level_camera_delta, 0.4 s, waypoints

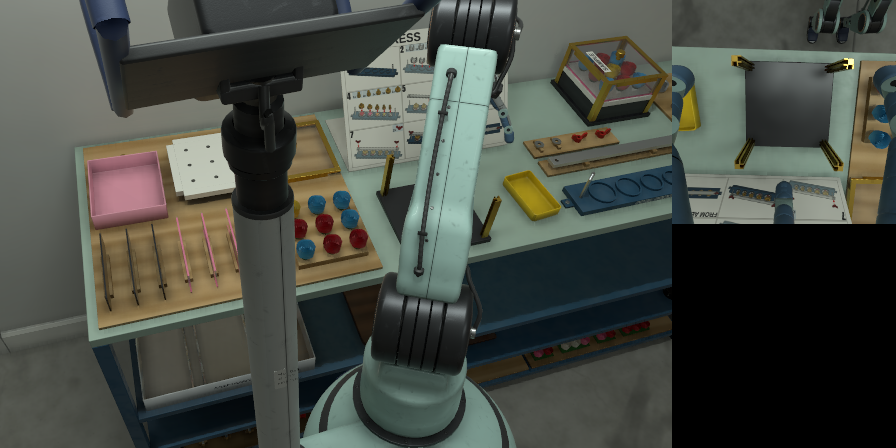R 304 778 917, 11 94 -33, -97 17 16, 142, tips 0 -82 147, 71 41 147, -71 41 147. Base. Camera 1030, 5 75 66, 100 -7 0

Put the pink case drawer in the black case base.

R365514463511501503500i500500500m500500500 B500500500
